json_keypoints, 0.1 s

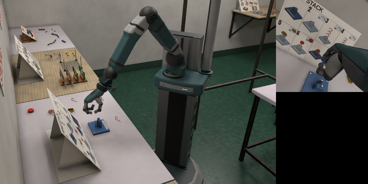R 550 -276 136, 15 14 -98, 68 -73 0, 3, tips 18 34 106, 18 60 107, 6 44 74. Base. Camera 1541 436 916, -80 -37 -47, -42 91 2
{"arm": {"points": [531.5, -292.3, 253.7, 541.9, -267.7, 136.2, 557.4, -284.3, 136.3], "thumb": [17.7, 34.1, 106.3], "index": [18.3, 60.0, 107.4], "middle": [6.2, 43.7, 74.4]}, "base": [0.0, 0.0, 0.000]}

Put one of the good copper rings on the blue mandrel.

{"arm": {"points": [500.8, -341.3, 236.4, 515.2, -317.3, 119.1, 528.8, -335.7, 119.3], "thumb": [17.4, 33.7, 105.7], "index": [18.2, 60.2, 107.5], "middle": [6.3, 43.6, 75.0]}}
